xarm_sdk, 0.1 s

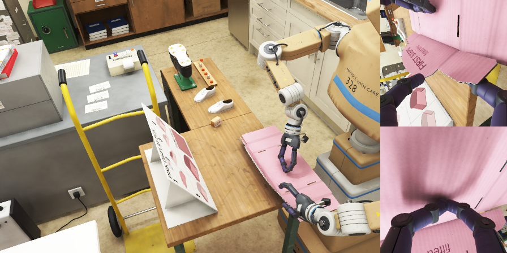R 403 16 16, 36 42 -83, -15 91 39, 0, tips 0 -1 143, 0 8 146. L 497 157 65, 11 -86 -50, 0 50 -86, 54, tips 0 36 146, 0 -34 147. Base. Camera 930 716 1026, -17 -73 -67, -94 31 -10
right.set_servo_cartesian([402.6, 16.4, 16.2, 154.8, 22.9, 179.1])
right.set_gripper_position(0)
right.move_thumb(0.0, -1.4, 142.9)
right.move_index(0.0, 7.6, 146.3)
left.set_servo_cartesian([497.1, 157.2, 64.6, -120.0, 3.3, -174.8])
left.set_gripper_position(364)
left.move_thumb(0.0, 36.2, 146.3)
left.move_index(0.0, -34.5, 146.7)
base.move(0.0, 0.0, 0.0)

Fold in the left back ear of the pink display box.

right.set_servo_cartesian([400.9, 17.3, 9.0, 155.1, 22.6, 179.3])
right.move_thumb(0.0, 21.4, 128.3)
right.move_index(0.0, -31.5, 119.0)
left.set_servo_cartesian([460.3, 148.6, 81.2, -120.0, 3.2, -175.0])
left.set_gripper_position(367)
left.move_thumb(0.0, 35.9, 146.2)
left.move_index(0.0, -34.6, 146.2)
base.move(0.1, 0.0, 0.0)
